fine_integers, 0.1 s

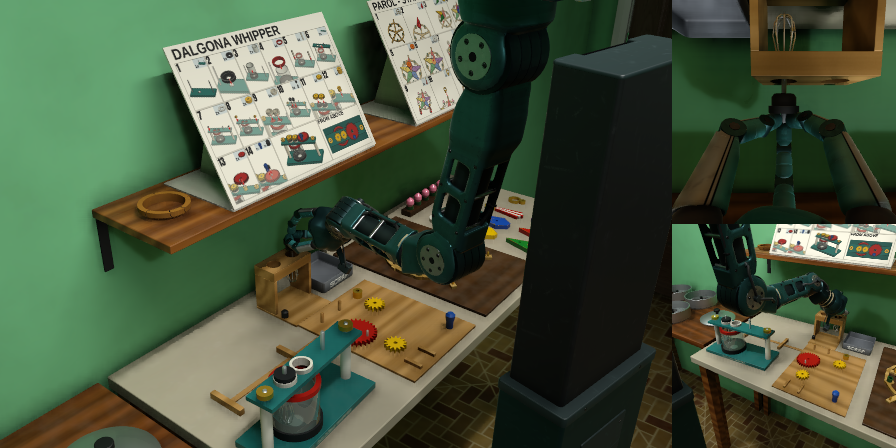R 602 -23 966, 90 18 -40, 2 89 46, 2, tips 0 -12 152, 10 6 152, -4 2 149. Base. Camera -525 797 1698, 68 -57 -45, -64 -77 0
60211,-2331,96579,3252,19840,4659,171,0,-1163,15202,970,560,15202,-402,232,14850,0,0,0

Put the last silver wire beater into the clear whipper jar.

60078,-2344,97187,3223,19719,4680,0,0,-639,14965,436,-59,14854,-402,132,14750,0,0,1
